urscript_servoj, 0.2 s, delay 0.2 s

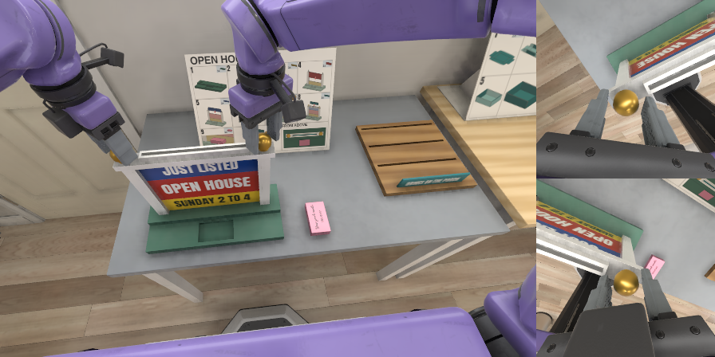R joints 157 3 39 97 140 79 165, 445 -31 1038, 0 0 -100, 58 -82 0, 43. L joints 114 60 88 111 -25 -129 -118, 442 239 1041, 0 0 -100, -62 -78 1, 46. Torso joints 680. Base. Head -6 56. Camera 121 -7 1384, 56 -6 -83, -10 -99 0
servoj([2.7348, 0.0454, 0.6765, 1.6974, 2.4399, 1.3760, 2.8865]) # right
rq_move(139) # right
servoj([1.9908, 1.0463, 1.5381, 1.9400, -0.4307, -2.2597, -2.0680]) # left
rq_move(130) # left
set_torso([0.680])
set_base([0.000, 0.000, 0.0000])
set_head([-0.1033, 0.9775])

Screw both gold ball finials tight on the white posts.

servoj([2.7301, 0.0508, 0.6793, 1.6998, 2.4317, 1.3746, 2.8609]) # right
rq_move(134) # right
servoj([1.9759, 1.0440, 1.5534, 1.9393, -0.4300, -2.2678, -2.1566]) # left
rq_move(136) # left
